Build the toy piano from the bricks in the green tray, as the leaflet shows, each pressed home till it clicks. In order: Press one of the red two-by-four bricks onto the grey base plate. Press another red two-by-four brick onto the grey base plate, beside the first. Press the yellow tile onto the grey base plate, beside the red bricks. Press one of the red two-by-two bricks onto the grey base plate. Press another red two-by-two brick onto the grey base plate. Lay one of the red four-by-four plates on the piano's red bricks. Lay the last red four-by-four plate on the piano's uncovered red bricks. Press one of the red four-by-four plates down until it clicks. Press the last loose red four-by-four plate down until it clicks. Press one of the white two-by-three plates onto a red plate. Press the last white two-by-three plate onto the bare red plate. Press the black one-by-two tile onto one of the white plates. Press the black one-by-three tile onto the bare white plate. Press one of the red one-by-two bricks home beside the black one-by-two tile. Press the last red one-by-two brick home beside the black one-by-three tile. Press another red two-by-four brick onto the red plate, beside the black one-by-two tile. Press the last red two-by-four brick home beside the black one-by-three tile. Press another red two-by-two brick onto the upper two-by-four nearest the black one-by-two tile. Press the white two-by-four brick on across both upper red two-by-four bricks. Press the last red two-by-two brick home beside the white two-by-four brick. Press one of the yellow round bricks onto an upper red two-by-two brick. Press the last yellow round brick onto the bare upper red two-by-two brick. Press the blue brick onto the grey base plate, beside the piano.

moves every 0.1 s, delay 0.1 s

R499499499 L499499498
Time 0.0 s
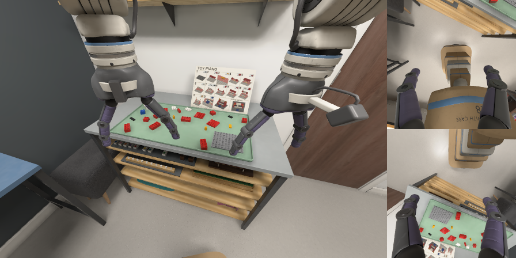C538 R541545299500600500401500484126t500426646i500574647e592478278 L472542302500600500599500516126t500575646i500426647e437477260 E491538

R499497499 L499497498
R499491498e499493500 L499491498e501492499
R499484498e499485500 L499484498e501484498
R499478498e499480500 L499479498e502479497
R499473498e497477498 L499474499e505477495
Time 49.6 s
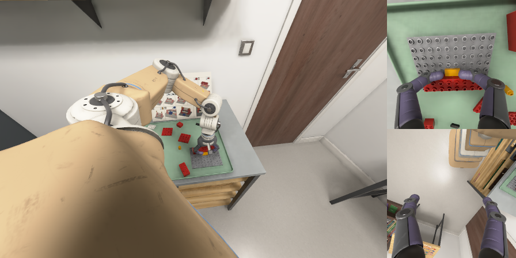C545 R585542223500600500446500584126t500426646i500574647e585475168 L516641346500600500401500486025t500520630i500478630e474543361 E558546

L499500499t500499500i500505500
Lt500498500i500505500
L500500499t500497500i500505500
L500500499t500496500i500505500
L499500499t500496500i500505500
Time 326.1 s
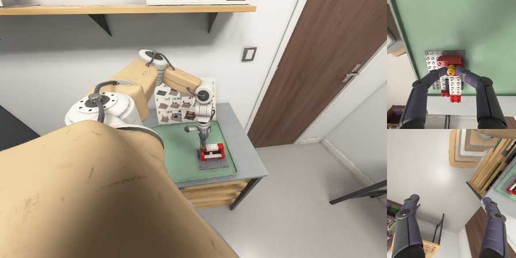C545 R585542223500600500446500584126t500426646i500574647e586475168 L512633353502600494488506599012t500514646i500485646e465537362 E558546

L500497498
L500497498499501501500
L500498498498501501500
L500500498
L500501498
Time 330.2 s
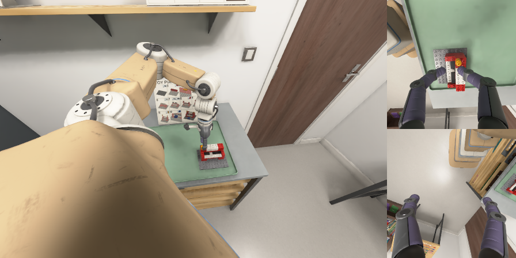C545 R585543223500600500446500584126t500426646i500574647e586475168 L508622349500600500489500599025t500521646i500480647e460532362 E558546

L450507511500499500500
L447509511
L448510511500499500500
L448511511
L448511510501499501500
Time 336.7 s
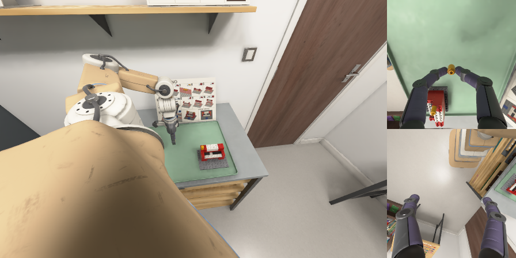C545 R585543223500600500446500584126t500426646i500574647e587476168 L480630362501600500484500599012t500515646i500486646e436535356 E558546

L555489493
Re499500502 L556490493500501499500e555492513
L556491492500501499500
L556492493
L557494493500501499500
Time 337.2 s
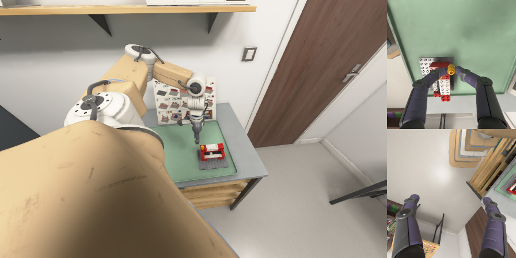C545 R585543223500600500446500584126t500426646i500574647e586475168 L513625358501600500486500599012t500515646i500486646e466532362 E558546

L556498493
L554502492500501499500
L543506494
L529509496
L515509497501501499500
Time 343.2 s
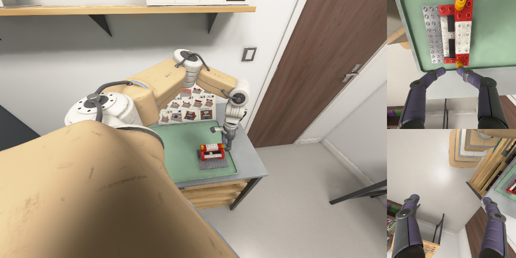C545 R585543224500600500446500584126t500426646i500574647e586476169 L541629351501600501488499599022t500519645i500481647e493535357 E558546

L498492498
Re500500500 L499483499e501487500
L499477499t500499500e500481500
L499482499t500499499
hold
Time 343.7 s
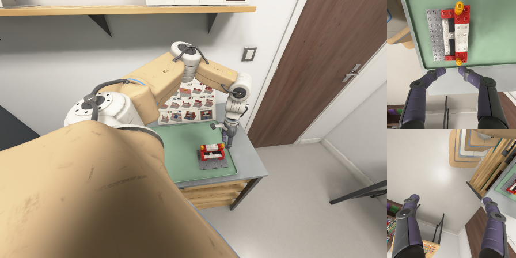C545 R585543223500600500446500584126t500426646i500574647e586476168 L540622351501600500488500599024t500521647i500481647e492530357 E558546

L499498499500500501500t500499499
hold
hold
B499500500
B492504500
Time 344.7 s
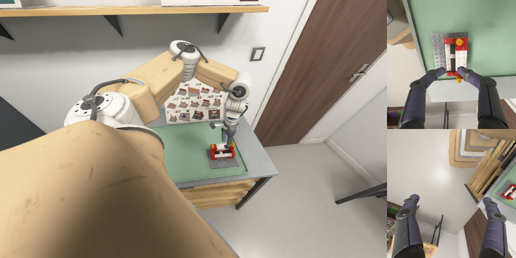C545 R584543223500600500446500584126t500426646i500574647e587476168 L540622351500600500488500599023t500520646i500481647e493529357 E558546

B481509501
hold
hold
hold
L497498499
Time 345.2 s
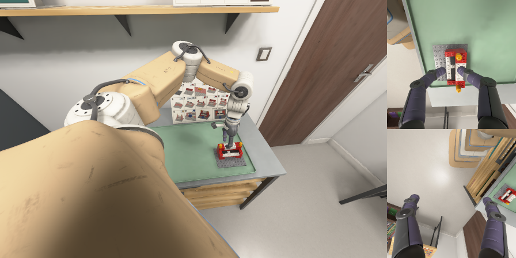C545 R585544224499600500446500584126t500426646i500574647e585476169 L540622351500600500488500599023t500520646i500481647e492530356 E558546

hold
hold
hold
hold
hold
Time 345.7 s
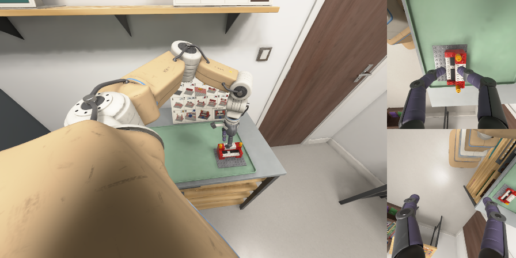C545 R585543224500600500446500584126t500426646i500574647e586476168 L540622351500600500488500599023t500520646i500481647e492530357 E558546

L497498499t500501500i500498500
L485499500500503500500t500511500i500488500
L471500501500505500500
L458502503500508500500t500509500
L448503504500510500500
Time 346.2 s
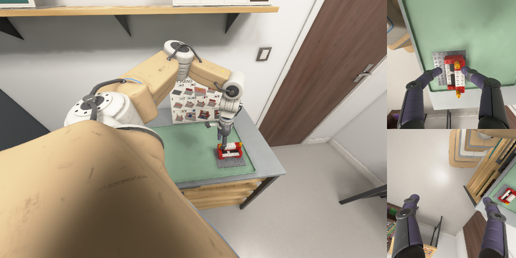C545 R585543223500600500446500584126t500426646i500574647e586476168 L527623352500600500497500600044t500531646i500470647e482530360 E558546

L444504504500510500500
L445505503500510500500
L447505503500510501500
L446505503500510501500
L445506503500510500500
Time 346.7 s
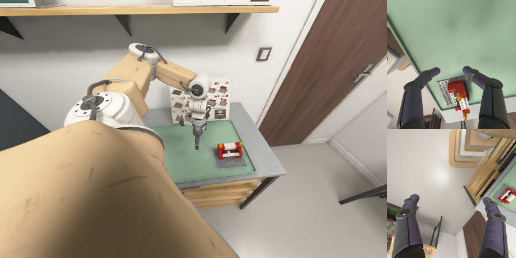C545 R585543223500600500446500584126t500426646i500574647e586476168 L497626354500600500517499599046t500531646i500469647e453533361 E558546

L445506503500511500500
L446506504500510501500
L446506504500510501500
L446507503500511501500
L446507503500511500500
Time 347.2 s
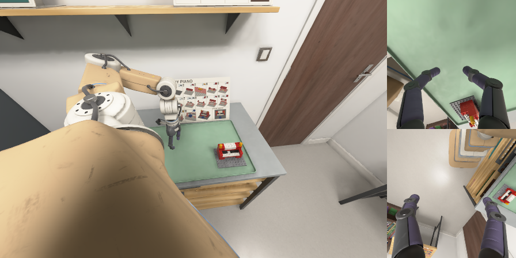C545 R585543223500600500446500584126t500426646i500574647e587476168 L471630356500600500534500594046t500531646i500469647e424536349 E558546

L446507503500510500500
L445507504501510501500
L447507504501510501500e470501467
L446508504500511500500
L446509503500511500500
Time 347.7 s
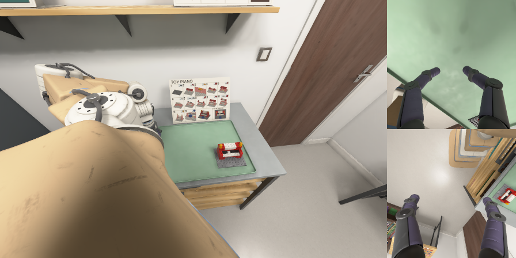C545 R585543224500600500446500584126t500426646i500574647e587476169 L442635359501600499551500586046t500531646i500469647e406537331 E558546

L446508503501511501500
L448508503501510500500e489497481
L446509503501510500500e491499485
L447509504501511500500e495498492
L448509503501511501500e498500496
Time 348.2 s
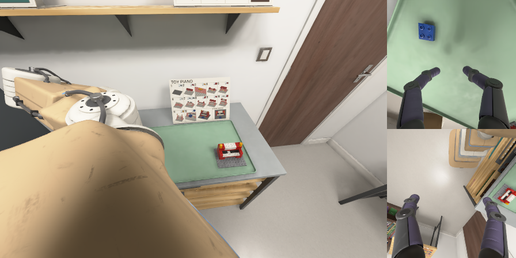C545 R586543224500600500446500584126t500426646i500574647e587476169 L413641361501600499567500574046t500531646i500469647e401534322 E558546

L456508502501511501500e500502499
L467507502501510501500e500507501
L478505501501507501500
L487503500500505500500
L494501499
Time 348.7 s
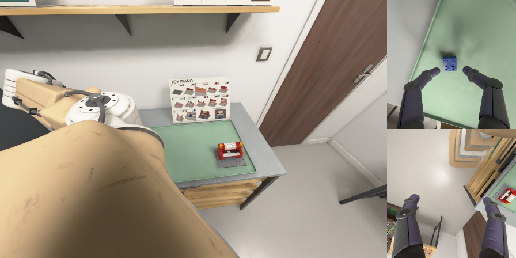C545 R586543224500600500446500584126t500426646i500574647e587476169 L396645362500600500578500563046t500531646i500469647e401536323 E558546

hold
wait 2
L500498499
L500499499
L501504498
L502509498501499501500
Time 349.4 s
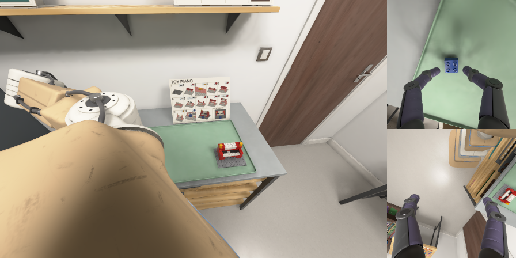C545 R586543224500600500446500584126t500426646i500574647e587476169 L396645362500600500578500563046t500531646i500469647e401537323 E558546

L502511499
L501510499
L500506499
L499503499
hold
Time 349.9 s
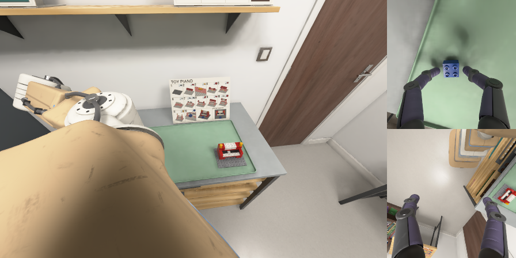C545 R586543224500600500446500584126t500426646i500574647e587476169 L396651362499600500577500563046t500531646i500469647e402541324 E558546

hold
hold
Lt500495500i500505500
hold
Lt500495500i500505500
Lt500495500i500505500
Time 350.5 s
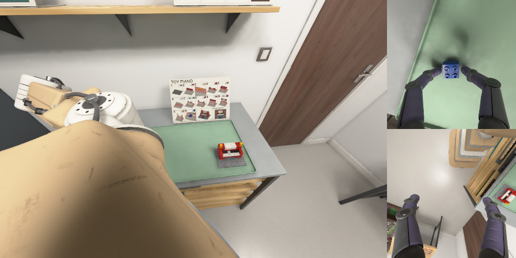C545 R586543224500600500446500584126t500426646i500574647e587476169 L396651362499600500577500563037t500527646i500473647e402541324 E558546

Lt500495500i500505500
Lt500495500i500505500
Lt500495500i500505500
Lt500499499i500503499
Lt500496498i500507497
Lt500493497i500512496
L500498499t500491497i500513496
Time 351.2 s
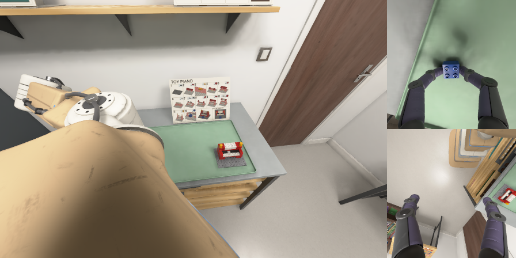C545 R586543224500600500446500584126t500426646i500574647e587476169 L396651362499600500577500563028t500522646i500478646e402541324 E558546

L500497499i500512497
L500494498
L500489498
L500484499
L500481499
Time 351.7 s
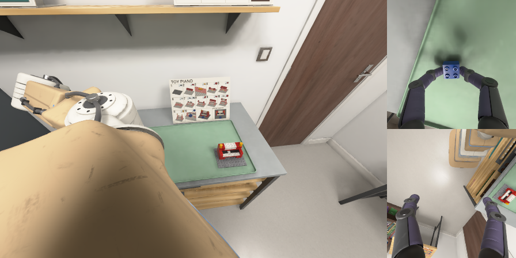C545 R586543224500600500446500584126t500426646i500574647e587476169 L396647362499600501578500563027t500522645i500478646e401538323 E558546

L500484498
L500492499
L500497499
hold
hold
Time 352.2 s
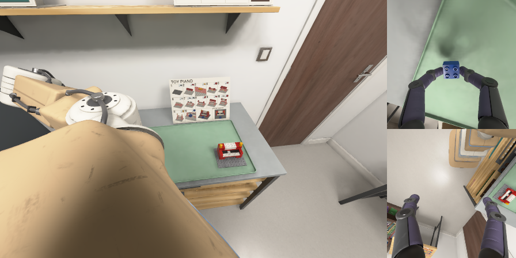C545 R586543224500600500446500584126t500426646i500574647e587476169 L396644362499600500577500563027t500522645i500478646e401535322 E558546

hold
hold
hold
L501499498
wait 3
L512494497500501500500e498500498
L526489495500503500500e498496494
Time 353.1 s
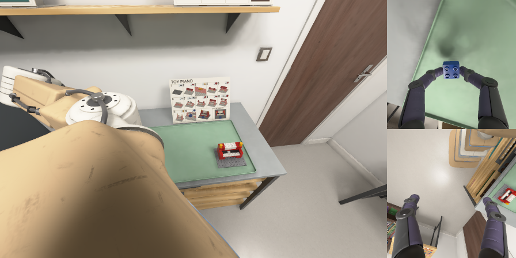C545 R586543224500600500446500584126t500426646i500574647e587476169 L400643361499600500578500562027t500522645i500478646e400535321 E558546

L539486493500504500500e498494497
L548487491500505500500
L552488491500505500500
L552488491500505499500
L552489491499505499500e508502515
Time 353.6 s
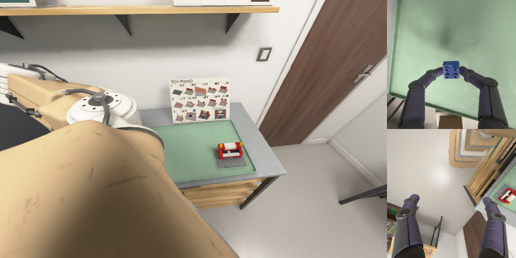C545 R586543224500600500446500584126t500426646i500574647e587476169 L426636358499600501584500555027t500522645i500478646e401532323 E558546

L552490490499505499500e512506521
L554490490499505500500e517506527
L552490490500505500500
L552491491500505500500
L553492490499505500500
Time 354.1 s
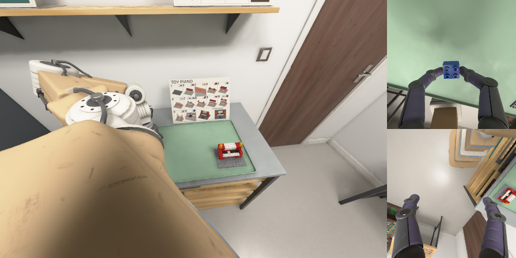C545 R586543224500600500446500584126t500426646i500574647e587476169 L452633354499600501588501547027t500522645i500478646e411535338 E558546

L553492490499505499500
L553492490500505499500
L553493490500505500500
L553494490499505500500
L552495491499505500500
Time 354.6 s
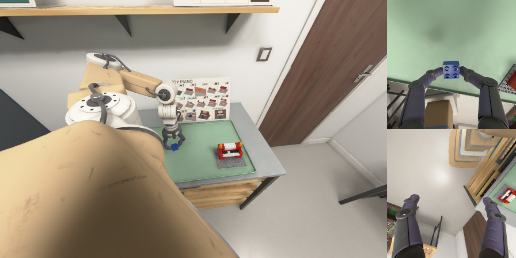C545 R585543224500600500446500584126t500426646i500574647e587476168 L481630349499600500592501539027t500522645i500478646e435536356 E558546

L553496490500505499500
L553496490500505499500e559499513
L553497490500505500500
L553498491500505500500
L553500490500505500500
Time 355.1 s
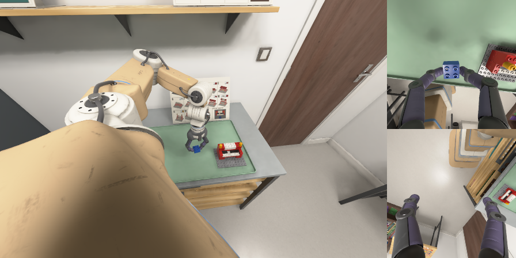C545 R585543224500600500446500584126t500426646i500574647e586476168 L510629345498600500595502530027t500522645i500478646e467536362 E558546

L552502490500505499500
L552504490500505499500
L552508491501505499500
L551511491501506499500
L548518491500506499500
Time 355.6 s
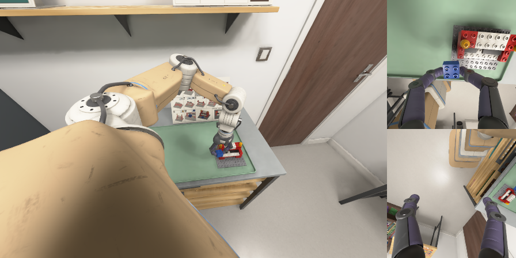C545 R585543223500600500446500584126t500426646i500574647e586476168 L541634340498600500598502519027t500522645i500478646e495539355 E558546

L542524492501505499500
L529525495501505499500
L516522498501505499500
L506517499501504499500
L501511499
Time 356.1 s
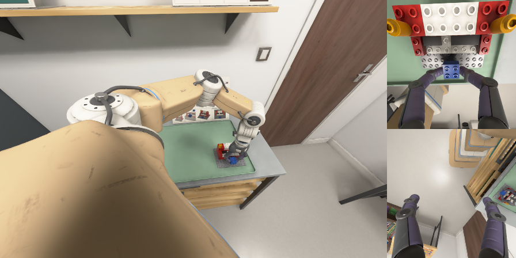C545 R585543223500600500446500584126t500426646i500574647e586476168 L553645339498600500599502512027t500522645i500478646e509547346 E558546

hold
L498500500
hold
hold
hold
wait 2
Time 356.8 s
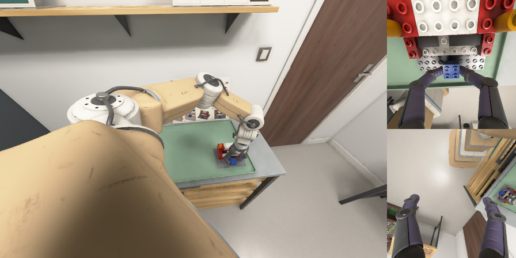C545 R585543223500600500446500584126t500426646i500574647e586476168 L553647339499600501599501511027t500522645i500478646e509548345 E558546

L498499500
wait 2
L499498500
hold
L499499500
L499501499500500501500
L499503499
